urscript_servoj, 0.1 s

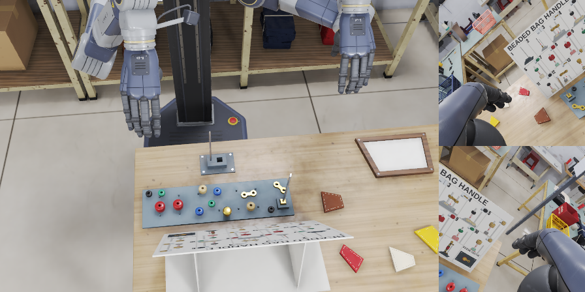R joints -1 98 -32 61 30 -115 32, 588 -49 406, -1 0 -100, 100 0 -1, 96, tips 15 -12 123, 21 106 124, 4 106 125, -13 107 122, -28 104 102. L joints 60 89 -30 89 70 -115 15, 462 376 375, -1 0 -100, -100 0 1, 96, tips 15 12 123, 21 -106 124, 4 -106 125, -13 -107 122, -28 -104 102. Torso joints 505. Base. Camera 1146 63 1101, -55 2 -83, 4 100 0
servoj([-0.0250, 1.7074, -0.5584, 1.0725, 0.5204, -2.0109, 0.5511]) # right
rq_move(0) # right
set_thumb([0.015, -0.012, 0.123]) # right
set_index([0.021, 0.106, 0.124]) # right
set_middle([0.004, 0.106, 0.125]) # right
set_ring([-0.013, 0.107, 0.122]) # right
set_little([-0.028, 0.104, 0.102]) # right
servoj([1.0503, 1.5589, -0.5206, 1.5575, 1.2171, -2.0118, 0.2546]) # left
rq_move(0) # left
set_thumb([0.015, 0.012, 0.123]) # left
set_index([0.021, -0.106, 0.124]) # left
set_middle([0.004, -0.106, 0.125]) # left
set_ring([-0.013, -0.107, 0.122]) # left
set_little([-0.028, -0.104, 0.102]) # left
set_torso([0.505])
set_base([0.000, 0.000, 0.0000])

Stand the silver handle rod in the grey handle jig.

servoj([-0.0200, 1.7081, -0.5537, 1.0959, 0.5230, -2.0274, 0.5571]) # right
servoj([1.0566, 1.5619, -0.5097, 1.5725, 1.2262, -2.0226, 0.2637]) # left
set_base([0.033, 0.014, 0.0351])
